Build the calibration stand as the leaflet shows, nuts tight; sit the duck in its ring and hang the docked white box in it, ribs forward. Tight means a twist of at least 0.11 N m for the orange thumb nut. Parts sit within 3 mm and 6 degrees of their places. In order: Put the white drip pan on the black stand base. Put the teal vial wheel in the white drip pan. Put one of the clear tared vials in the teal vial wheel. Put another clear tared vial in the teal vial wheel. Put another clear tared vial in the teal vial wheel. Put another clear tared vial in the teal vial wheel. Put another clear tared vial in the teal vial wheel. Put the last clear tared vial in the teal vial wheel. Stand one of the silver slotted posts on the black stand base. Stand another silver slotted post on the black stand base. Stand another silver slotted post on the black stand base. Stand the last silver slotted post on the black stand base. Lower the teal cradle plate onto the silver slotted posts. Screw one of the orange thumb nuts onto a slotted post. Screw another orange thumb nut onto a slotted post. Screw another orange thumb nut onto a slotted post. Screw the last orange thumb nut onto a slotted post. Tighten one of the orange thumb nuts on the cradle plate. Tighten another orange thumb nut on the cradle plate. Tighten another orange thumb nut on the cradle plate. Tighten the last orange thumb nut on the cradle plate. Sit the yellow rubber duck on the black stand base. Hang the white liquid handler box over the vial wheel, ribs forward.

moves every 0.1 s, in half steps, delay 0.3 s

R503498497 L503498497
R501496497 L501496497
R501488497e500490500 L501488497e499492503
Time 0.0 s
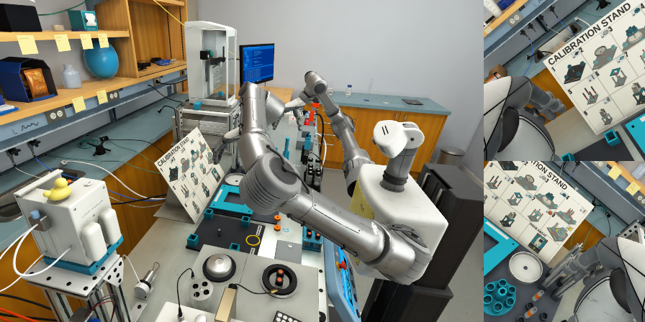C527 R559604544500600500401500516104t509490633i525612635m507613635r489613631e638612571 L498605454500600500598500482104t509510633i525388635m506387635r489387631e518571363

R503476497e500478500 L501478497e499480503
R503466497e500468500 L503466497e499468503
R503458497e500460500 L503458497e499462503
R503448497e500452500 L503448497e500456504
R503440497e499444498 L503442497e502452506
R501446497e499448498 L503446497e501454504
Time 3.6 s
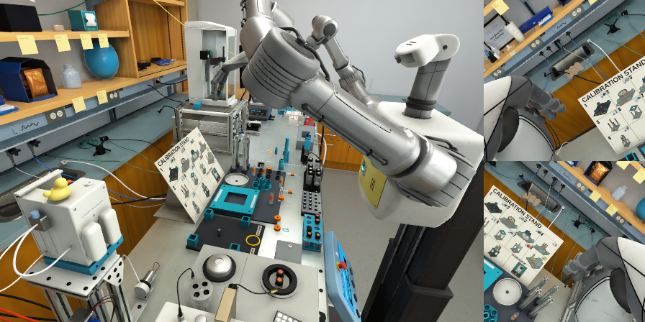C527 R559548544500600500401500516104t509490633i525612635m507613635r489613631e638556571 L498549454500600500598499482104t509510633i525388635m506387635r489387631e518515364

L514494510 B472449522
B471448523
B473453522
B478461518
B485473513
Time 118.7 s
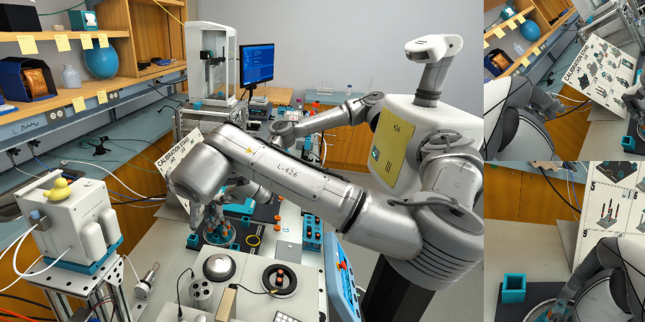C527 R476663438484596477427504568005t516535634i517564636m507549568r488547560e548599508 L471595376489597523544526414104t509510633i525388635m506387635r489387631e569562317

Ri500501500
Rt500497500i500503500
Rt499494500i499507500m500499503r500498503
Rt499496500m500500505r501497507
Rm500497505r501497507
R503494503m500499506r500499506
R503470505500498500500m500501505r500500504e492478502
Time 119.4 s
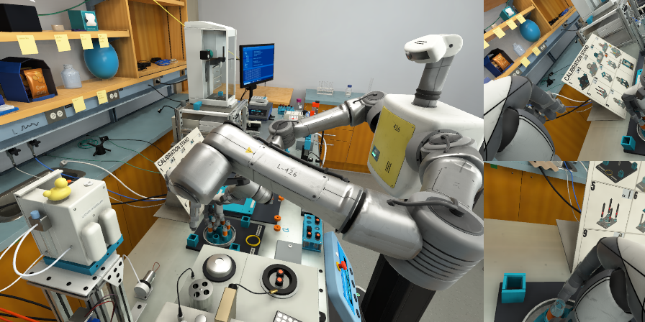C527 R476663438484596477427504568013t515529634i517570636m507548570r489546562e548599508 L471595376489597523544526414104t509510633i525388635m506387635r489387631e569562317

R507444511502494500500m499501505r500500503
R527446534506484499500m499500502
R555466560508474498500m500500502
R574488580510470498500m500500502e512484612
R581502585512468497500e517482607
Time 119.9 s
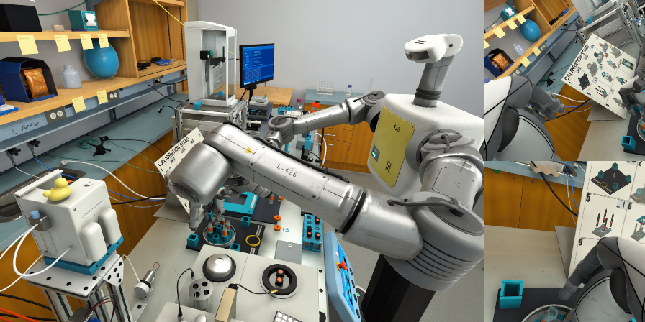C527 R477656439484596477425503566015t515529634i516572636m507547578r489544571e547595510 L471595376489597524544526414104t509510633i525388635m506387635r489387631e569562317

R583508582512466497500e524484603
R584506580511466495500e530484602
R588504577511466495500e535482598
R590500576511466495500e540480593
R591496576511466495500e543474590
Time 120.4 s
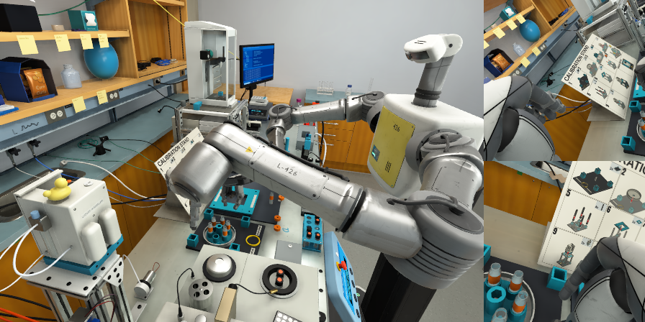C527 R496655459490598483410499544015t515529634i516572636m507547580r489544571e551590537 L471595376489597523544526414104t509510633i525388635m506387635r489387631e569562317

R595496575511466495500e546468585
R598494570511466495500
R598492568512466497500
R595496567512468497500
R589502564511470495500e560476567
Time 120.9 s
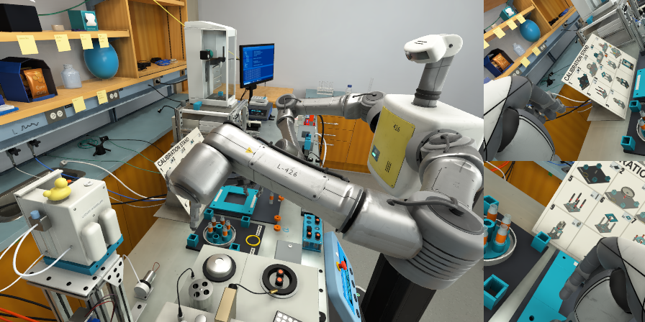C527 R519654478496600491401498515015t515529634i516572636m507547580r489544571e561584561 L471595376489597524544526414104t509510633i525388635m506387635r489387631e569562317

R566514549507476496500e547482548
R543524532505484497500e530494529
R523520517e516506513
hold
hold
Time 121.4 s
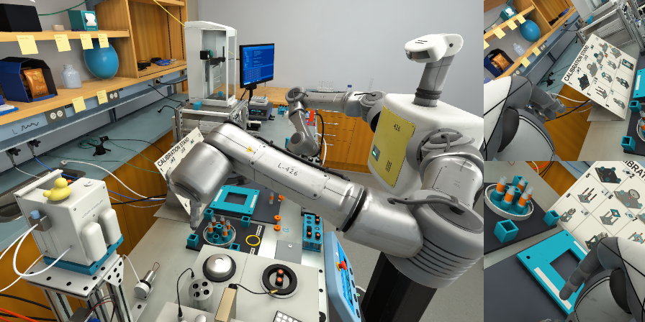C527 R539655493499600499401499490015t515529634i516572636m507547580r489544571e576579579 L471595376489597523544526414104t509510633i525388635m506387635r489387631e569562317

hold
hold
hold
R502500500
hold
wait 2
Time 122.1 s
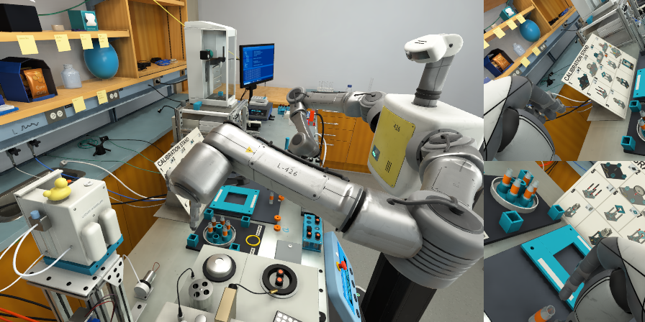C527 R541657494500600500401500488015t515529634i516572636m507547580r489544571e578580581 L471595376489597523544526414104t509510633i525388635m506387635r489387631e569562317

R500516500500498500500t500499500i500501500
R498534499
R498542500
R500536500
R500522502
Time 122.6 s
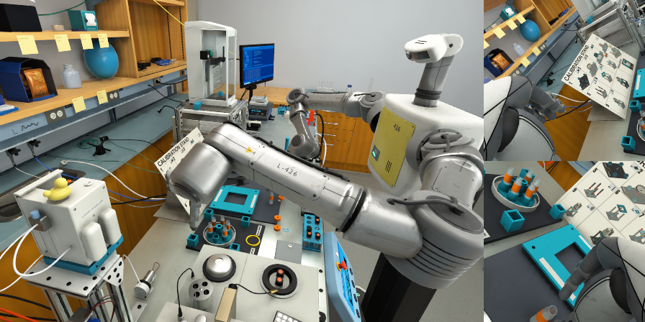C527 R540659494500600501401500488016t515528634i516573636m507547580r489544571e578581580 L471595376489597523544526414104t509510633i525388635m506387635r489387631e569562317

hold
hold
hold
Rt501503500i500495500
R502498501t501505500i500494500
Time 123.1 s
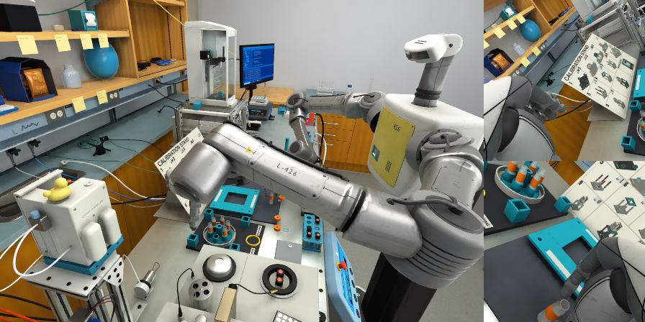C527 R540665493500600500401500488016t515528634i516573636m507547580r489544571e578586579 L471595376489597523544526414104t509510633i525388635m506387635r489387631e569562317

Ri500494500
Rt501504500i501493499
Rt501503500i501493500
Rt501504500
Rt500502499i500498499
Rt501506498i501494497m500500498r500500499
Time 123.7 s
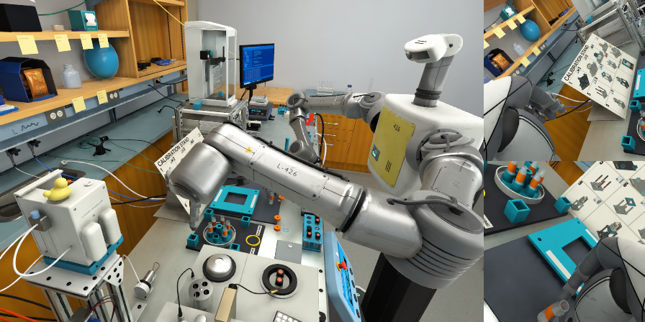C527 R540665493500600500401500488007t516533634i517566636m507547580r489544571e578586579 L471595376489597523544526414104t509510633i525388635m506387635r489387631e569562317

Rt501510497i502490496m500500496r500500497
Rt501511497
R500486500t501511497i501490497m500500497r500500497e493486498
R497462497t501511497m500500497r500500497e489468499
R482448480t501510497m500500497r500500497e476466486
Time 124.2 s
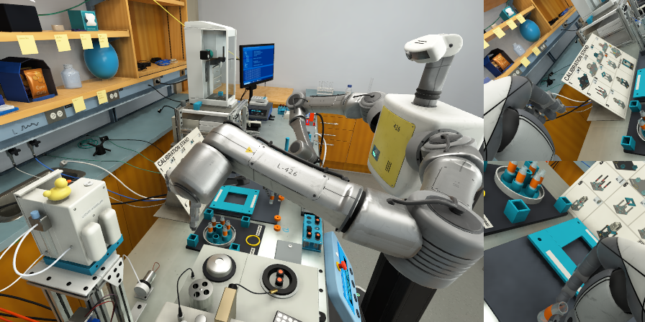C527 R540665493500600500401500488005t516534634i518563635m507547578r489544570e578586579 L471595376489597523544526414104t509510633i525388635m506387635r489387631e569562317

R460450455t501510497m500500497r500501497e453472460
R440460433500498500500t501510497m500500497r500501497e435476440
R429462425500494500500t501510497m500500497r500501497e433470432
R429464423500488500500t501510497m500500497r500501497e443474436
R433466422500480502500t501510497m500500497e449476437
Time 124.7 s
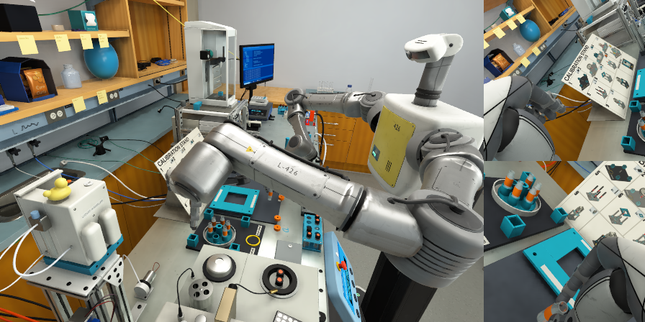C527 R536657489500600500401500488004t516535634i517563635m507547573r489544565e573581576 L471595377489597523544526414104t509510633i525388635m506387635r489387631e569562317

R435470424499478502500t501510497m500501497r500501499e453474436
R435472424499478502500t501510497r500501499
R430474421498478500500t501510497
R428476419498476500500t501510497
R426480420499476502500t501510497e464482424
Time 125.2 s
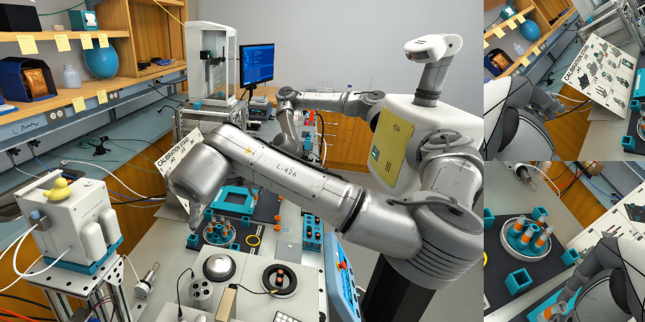C527 R517649469500600501403501476004t516535634i517563635m507548569r489546561e559573559 L471595376489597523544526414104t509510633i525388635m506387635r489387631e569562317

R426484422499478502500t501510497
R427488426499478502500t501510497
R427498426499478502500t501510497
R431512433499478502500t501510497
R442534441499478502500t501510497e483524418
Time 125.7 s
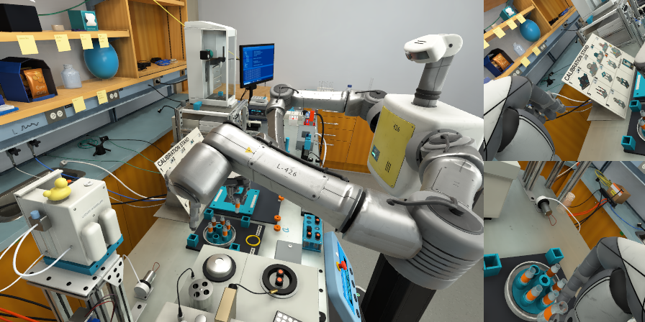C527 R498644448501600501410501457005t516535634i517563635m507549568r489546560e549568540 L471595376489597523544526414104t509510633i525388635m506387635r489387631e569562317

R461548460499484502500t500510497e490536436
R483552484499492502500t500510497e497540464
R498542500t500510497
R504524507t500510497
R503506503499500502500t500506499i501493498
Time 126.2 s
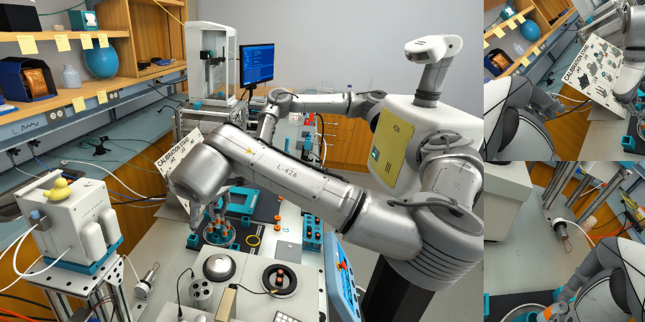C527 R482649431501600501419502441005t516535634i517563635m507549568r489546560e544570520 L471595376489597523544526414104t509510633i525388635m506387635r489387631e569562317

Rt500503500i501496499m500500501r500500501
Rt500504499m500499503r500499502
Rt500505499r500499503
Rt500505499m500500503
R499502502500500494500
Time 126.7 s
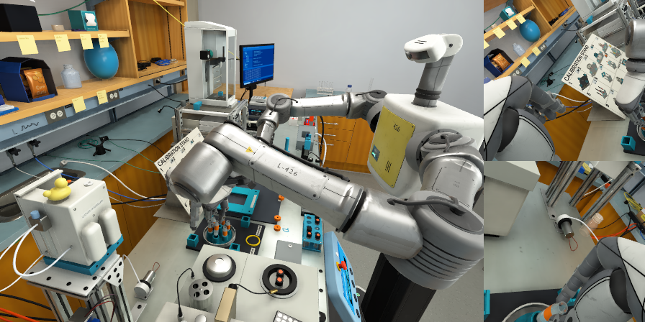C527 R481655431500600500420500440006t516534634i517563635m507549568r489546560e544575519 L471595376489597523544526414104t509510633i525388635m506387635r489387631e569562317

R496506499501500489500
R495508497502500491500t500505498i500495498r500500501
R500508498t500506498i500494498
R502512501t500507498m500500499r500500499
R505518505t500507499i501493498m500500498
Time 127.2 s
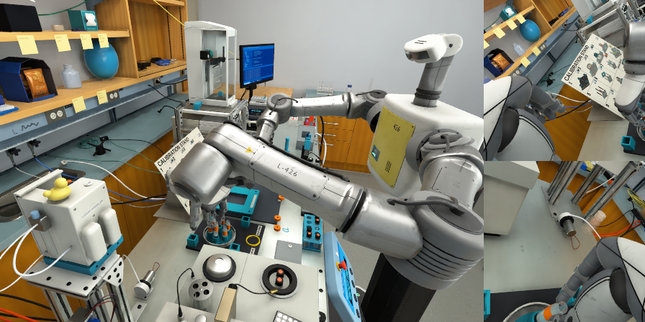C527 R481656430504600501420504440005t516534634i518563636m507548572r489545563e544574517 L471595376489597523544526414104t509510633i525388635m506387635r489387631e569562317

R503522505t500507499
R503522503t500504499i501495498
R502514501t500504499i501496499m500500501r500500501
Rt500505499
Rt500505499
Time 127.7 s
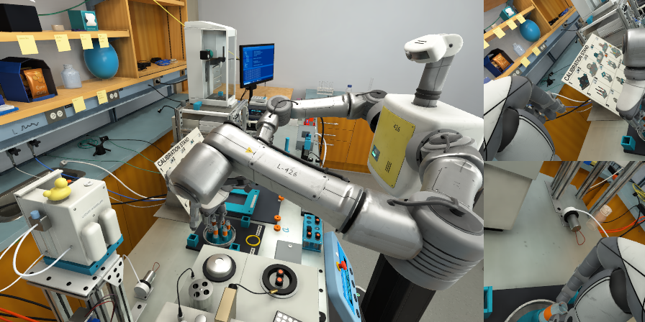C527 R480660430506600501420505440005t516534634i517563635m507548570r489545562e544576515 L471595376489597523544526414104t509510633i525388635m506387635r489387631e569562317

R505498503
Rt500503499i500496499m500500501
Rt500501500i500499500m500500501
Rt500499500i500501500m500500499
Rm500500499
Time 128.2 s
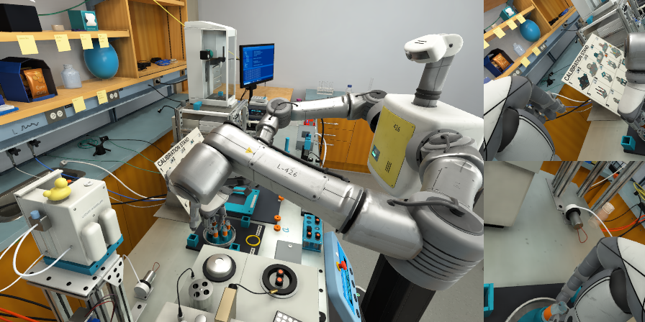C527 R480663430506600501420505440005t516534634i517563636m507548571r489545563e544578515 L471595376489597523544526414104t509510633i525388635m506387635r489387631e569562317

Rt500499500i500501500
Rt500499500i500501500
Rt500497500i500503500
Rt499495500i499507500m500500502r500499502
Rt499497500m500498504r500499505
Rt500499500m500500504r500499506
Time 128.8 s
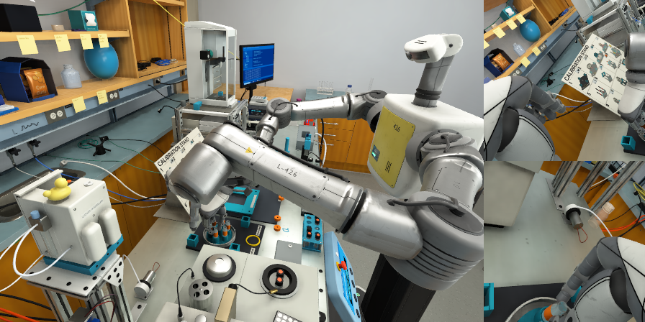C527 R480663430506600501420505440008t516532634i517565636m507548571r489545563e544578515 L471595376489597523544526414104t509510633i525388635m506387635r489387631e569562317

Rm500500502r500499505
Rm500500502
R502492501m500500502
R502470501m499500502r500500501e496478493
R503444505m499500502e497460505
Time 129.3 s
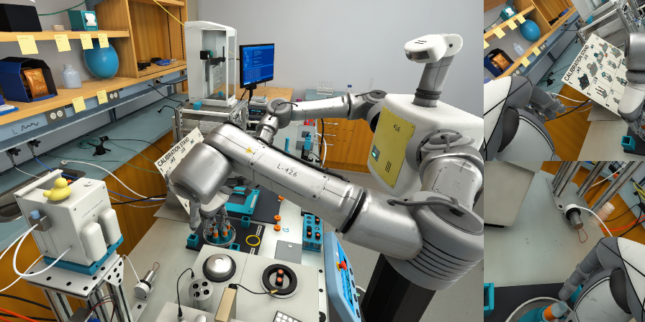C527 R480663430506600501420505440015t515529634i517572636m507547575r489544570e544578515 L471595376489597523544526414104t509510633i525388635m506387635r489387631e569562317

R515432527500498500500m500500502e500448531
R528432555500496500500m500500502e505446561
R538442583500490500500m500500502e514448587
R544452598500486500500e523454597
R544464609500484498500e532454601
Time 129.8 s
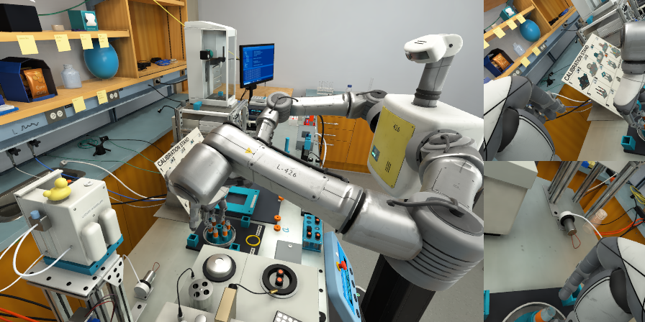C527 R481654432505600501420505440015t515529634i517572636m507547578r489543571e544571518 L471595376489597524544526414104t509510633i525388635m506387635r489387631e569562317

R542472609500482498500e536456594
R541472605500482498500e541452587
R543470603500482500500e545448581
R543470605500482498500
R542468607500482498500
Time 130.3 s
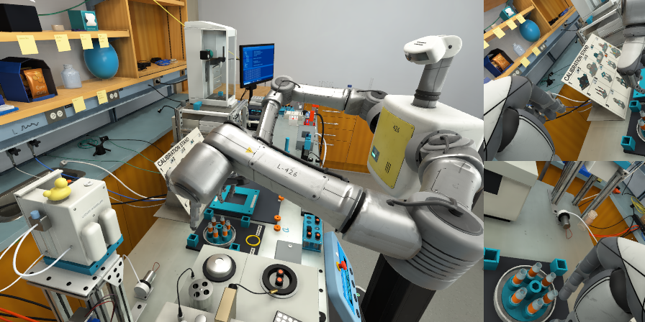C527 R491642456504600501428504431015t515529634i517572636m507547580r489543571e550559544 L471595376489597523544526414104t509510633i525388635m506387635r489387631e569562317

R540464608498484499500
R540464608500484500500
R537464606500482500500
R535462605500482500500
R532464603500484498500
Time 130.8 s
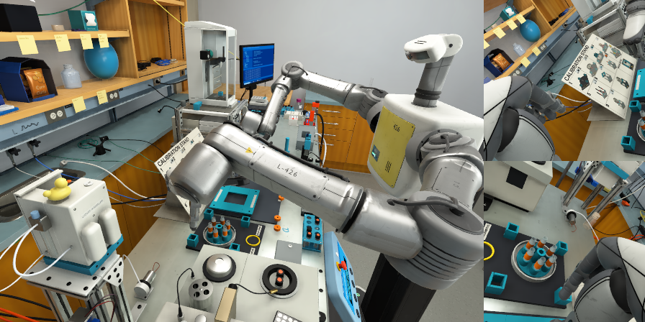C527 R500634482502600501439502420015t515529634i517572636m507547580r489543571e565546565 L471595376489597524544526414104t509510633i525388635m506387635r489387631e569562317

R532462603501482498500e563498552
R531462606501482498500e562504548
R529462606500482500500e561508544
R531464606500482500500e560510541
R531464606500482498500e553506532
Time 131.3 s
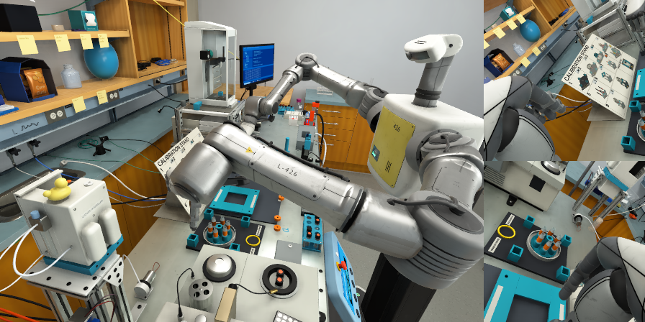C527 R509625508501600501452501412015t515529634i517572636m507547580r489543571e583539580 L471595376489597523544526414104t509510633i525388635m506387635r489387631e569562317

R531462608500484498500
R531462608500484498500
R531466608500482500500
R530474602500484500500
R526488584500488498500
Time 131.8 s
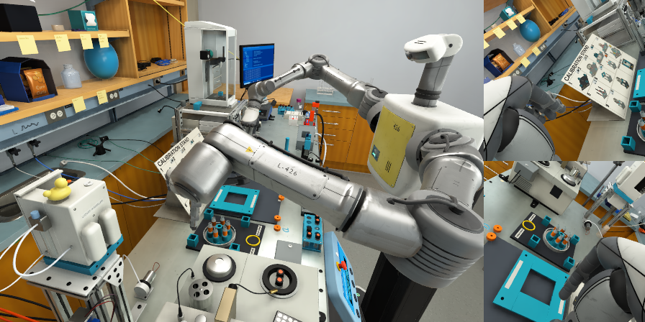C527 R516616535500600500466500406015t515529634i517572636m507547580r489543571e600540591 L471595377489597523544526414104t509510633i525388635m506387635r489387631e569562317

R520500561
R510504532501496498500
R505500511
hold
hold
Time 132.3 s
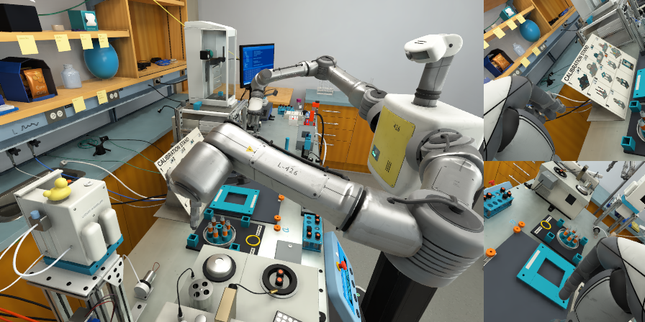C527 R523611558499600499477499403015t515529634i517572636m507547580r489543571e610542595 L471595377489597523544526414104t509510633i525388635m506387635r489387631e569562317

hold
hold
B503500500
B512500500
R500500500 B523499500
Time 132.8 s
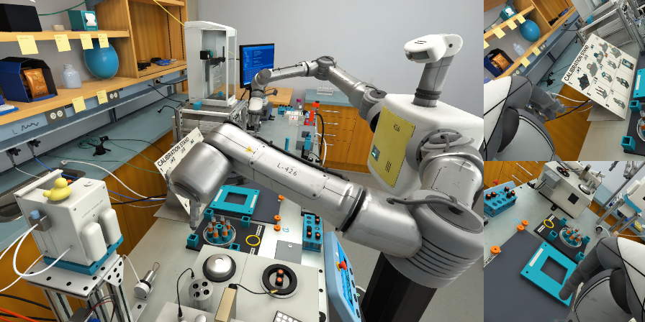C527 R523611559500600500478500403015t515529634i517572636m507547580r489543571e610542595 L471595377489597523544526414104t509510633i525388635m506387635r489387631e569562317

B530499501
B529500501
B520500501
hold
hold
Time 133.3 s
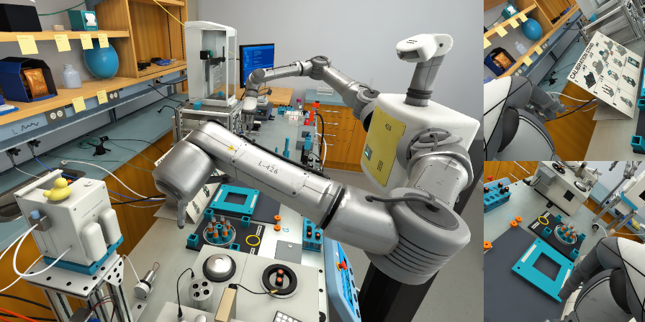C527 R513611560500600500478500403015t515529634i517572636m507547580r489543571e601542596 L462595377489597523544526414104t509510633i525388635m506387635r489387631e561562318

hold
hold
hold
hold
hold
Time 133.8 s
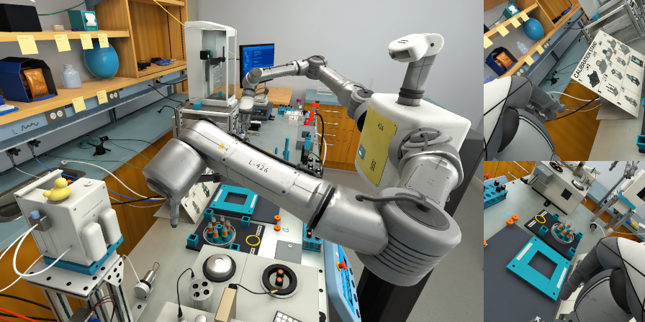C527 R512610560499600500478500403015t515529634i517572636m507547580r489543571e598542597 L461594377488596523544526414104t509510633i525388635m506387635r489387631e557561317

hold
R512492499
Re493494496
Re487504497
hold
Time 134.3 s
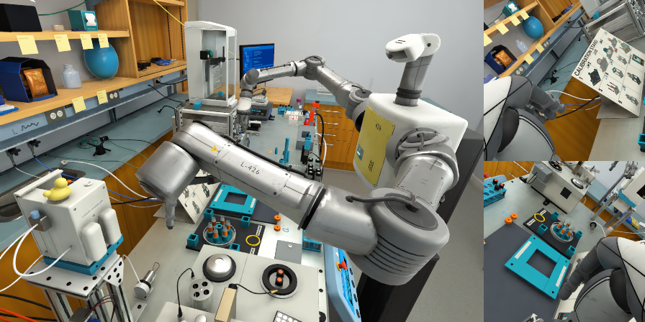C527 R510611560500600500478500402015t515529634i517572636m507547580r489543571e597542596 L458595377489597523544526414104t509510633i525388635m506387635r489387631e556562318

R500506498i500500499
R500518498t500496500i500504500
R501538498500500500500t499495500i499506500
R501548498
R501546498i500502500
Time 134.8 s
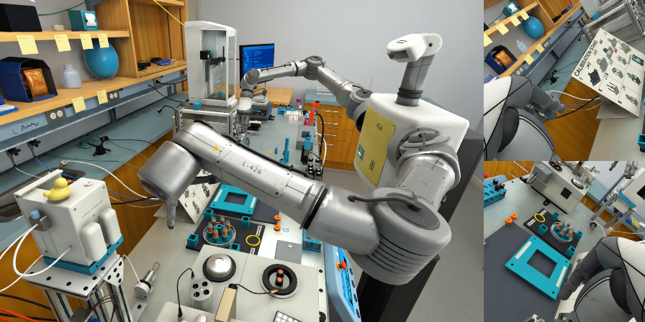C527 R509612560500600500478500402015t515529634i517572635m507547580r489543571e597542596 L458595377489597523544526414104t509510633i525388635m506387635r489387631e556562318

R502530500
R502512500
hold
hold
hold
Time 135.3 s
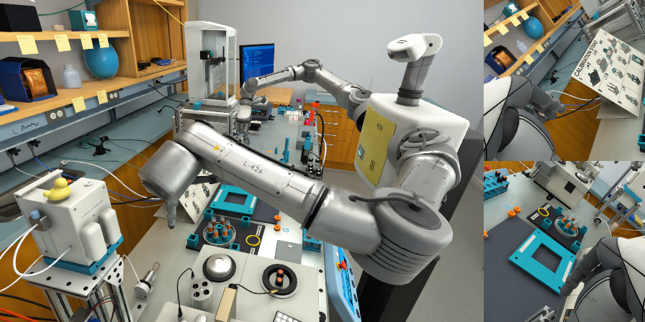C527 R509622560501600500478500402022t514524634i517578636m507547580r489543571e594546596 L458595377489597523544526414104t509510633i525388635m506387635r489387631e557562318

hold
hold
R501498498
hold
R501496498
hold
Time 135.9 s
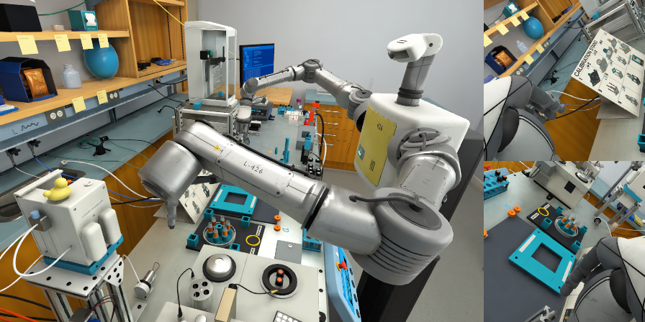C527 R509622560500600500478500402022t514524634i517578636m507547580r489543571e594546596 L458595377489597523544526414104t509510633i525388635m506387635r489387631e557562318

hold
R503522497
R503544497
R501552498e476520496
R500546500e476514494
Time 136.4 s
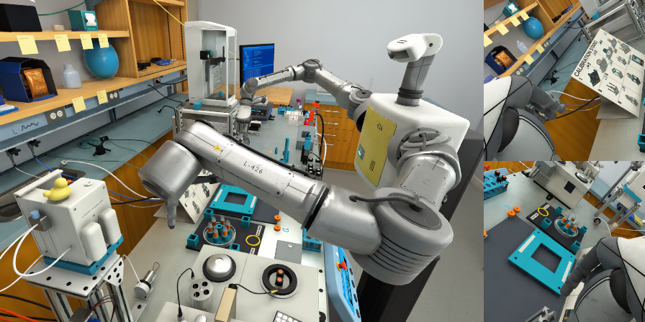C527 R509622559500600500478500402022t514524634i517578636m507547580r489543571e594546596 L459595377489597523544526414104t509510633i525388635m506387635r489387631e557562318

R502528500
hold
hold
hold
Rt501503500i500498500
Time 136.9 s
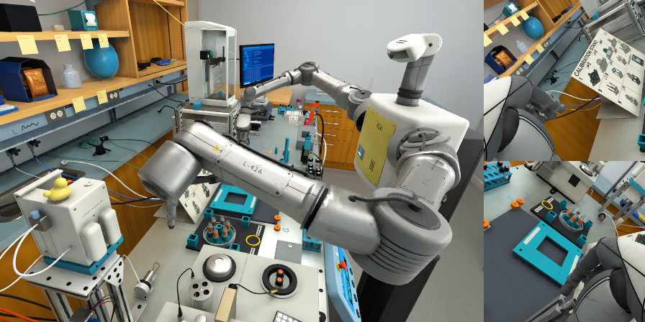C527 R509633559501600500478500402022t514524634i517578636m507547580r489543571e591549596 L458595377489597523544526414104t509510633i525388635m506387635r489387631e557562318

Rt501506500i500494500
hold
Rt501505500i500494500
Rt501504500i500494500
Rt501504500i500494500
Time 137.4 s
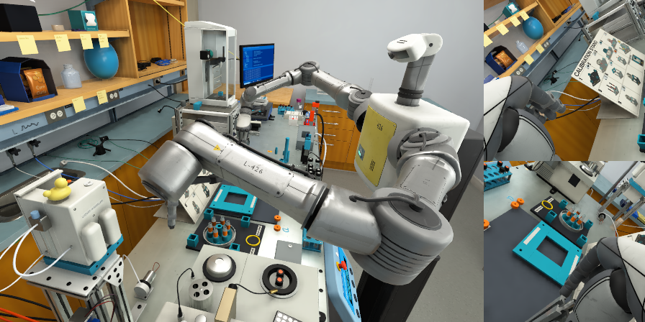C527 R509633559500600500478500402016t515528634i517574636m507547580r489543571e591549596 L458595377489597523544526414104t509510633i525388635m506387635r489387631e557562318

Rt501504500i500493500
Rt501504500i501493500
Rt501505499i501494498
Rt501513496i502487495m500500497r500500497
Rt502522492i503481491
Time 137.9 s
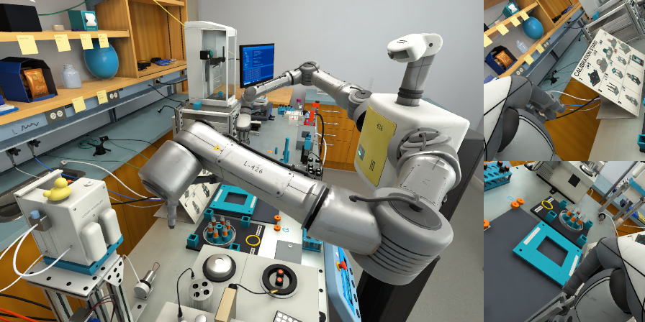C527 R509633559500600500478500402008t516533635i517566636m507547580r489543571e591549596 L459595377489597523544526414104t509510633i525388635m506387635r489387631e557562318

Rt502522492i503480492m500500496r500500497
R502492500t502523492i504479492m500500497r500500497
R504470499t502522493m500500497r500500497
R503448495t502522493m500500497r500500497
R496440476t502522493m500500497r500501497
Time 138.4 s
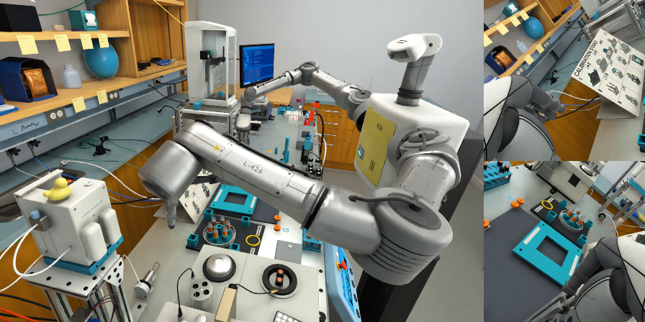C527 R509633559500600500478500402005t516535634i517565635m507547576r489544568e591549596 L458595377489597523544526414104t509510633i525388635m506387635r489387631e557562318

R487448450t502521492m500500497r500501497 L504498499
R476466419t502521492i501478491m500500497r500501497
R467484401t502521492m500500497e442496473
R462498390t502521493m500501497r500501498e432500468
R464502389t503522493e429500462
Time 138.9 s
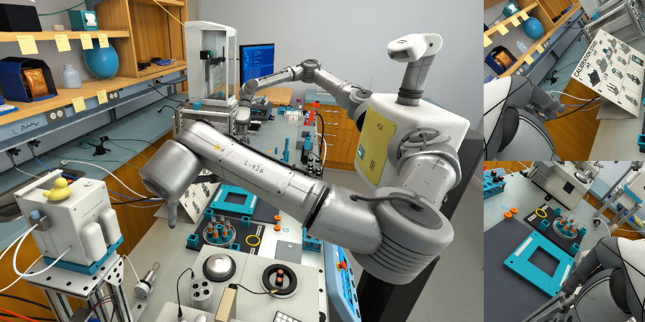C527 R507621552500600500478500403005t516535634i519565636m507547571r489545563e592546596 L459595377488597523544526414104t509510633i525388635m506387635r489387631e557562318

R466504391t502522493r500502499e428502458
R468500388t503522493e429500454
R466498389t502522493e425500447
R464496389t502522493e426502442
R460492390499502502500t502522492e426500436
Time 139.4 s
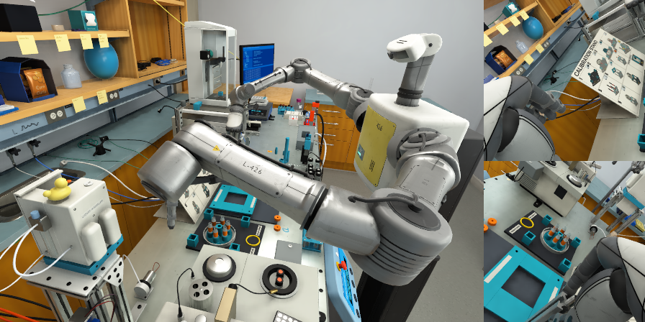C527 R497621525501600500478501402006t516535634i517565635m507548568r489547560e577545588 L458595377489597523544526414104t509510633i525388635m506387635r489387631e557562318

R460490390t502522492e429498431
R460490390t502522492e430500425
R462490390500502500500t502522492e432502420
R460488390t502521493e435504415
R458486391499502502500t502521493e441504412
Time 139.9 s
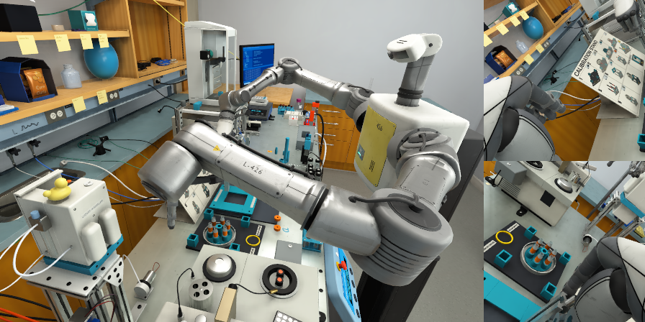C527 R487620496501600500477500403006t516535634i517565635m507548568r489547560e559544573 L458595377489597523544526414104t509510633i525388635m506387635r489387631e557562318

R457486393t502522492e446504408
R459486395t502522492
R459484395t502521492
R461486394499502502500t502521493
R461488394t502522493e462520390
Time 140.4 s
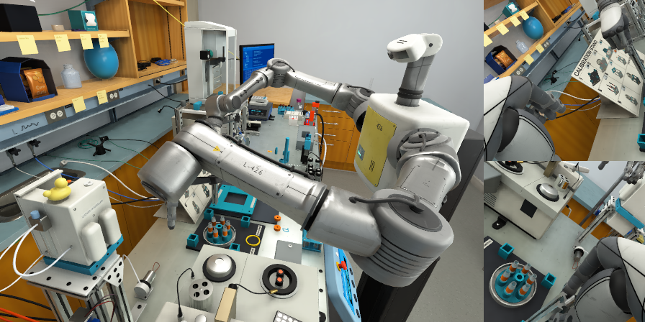C527 R475618468502600500476501403006t516535634i517565635m507548568r489547560e543543552 L458595377489597523544526414104t509510633i525388635m506387635r489387631e557562318

R461492392t502522493e468520380
R461498394500502502500t502522492
R465506404t502522492
R477520432t502522492
R486532460t502522492
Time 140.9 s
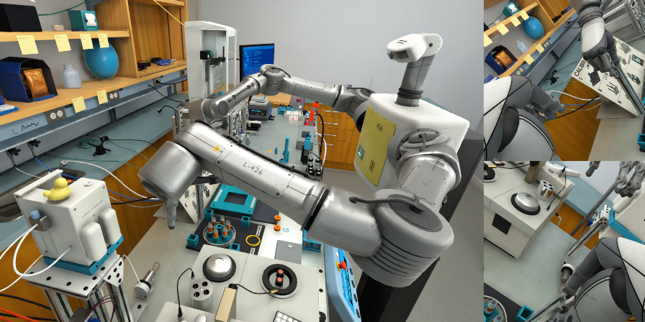C527 R464615440502600500476500403006t516535634i517565635m507548568r489547560e533546525 L458595377489597523544526414104t509510633i525388635m506387635r489387631e557562318

R493524487t502522492
Rt502522492
Rt502521492
Rt502521492
Rt502522492
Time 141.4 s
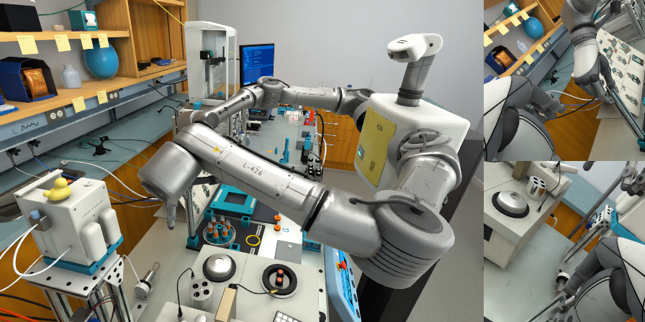C527 R459621427502600500475501403006t516535634i517565635m507548568r489547560e530555506 L458595377489597523544526414104t509510633i525388635m506387635r489387631e557561318

Rt502522493
Rt502522493
R505496505t501522493
Rt501522492
Rt501522492
